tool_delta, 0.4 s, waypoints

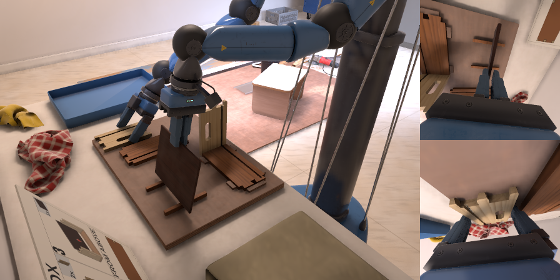R -270 581 905, -55 75 -38, 57 0 -82, 89. L -77 440 650, -16 98 -12, -81 -20 -54, 10. Base. Camera 617, 0 56 83, 100 1 0

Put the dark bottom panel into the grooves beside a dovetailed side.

R500500500500500500490 L500500511 B500500500
